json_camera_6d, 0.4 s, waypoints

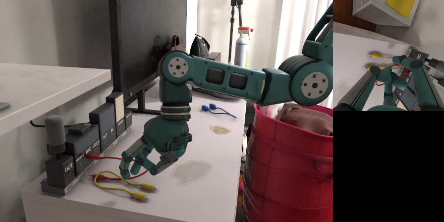R -67 136 651, -58 75 32, -71 -66 26, 30, tips 0 30 106, 17 10 153, -17 10 152. Base. Camera 405, 0 -94 -33
{"arm": {"position": [-0.067, 0.136, 0.651], "rotation": [-0.404, 0.071, -0.912, -0.705, -0.659, 0.261], "gripper": 0.030, "thumb": [0.000, 0.030, 0.106], "index": [0.017, 0.010, 0.153], "middle": [-0.017, 0.010, 0.152]}, "base": [0.000, 0.000, 0.000]}

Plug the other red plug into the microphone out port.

{"arm": {"position": [-0.051, 0.181, 0.663], "rotation": [-0.411, 0.302, -0.860, -0.891, -0.334, 0.309], "gripper": 0.029, "thumb": [0.000, 0.030, 0.106], "index": [0.017, 0.010, 0.152], "middle": [-0.017, 0.010, 0.152]}, "base": [0.000, 0.000, 0.000]}
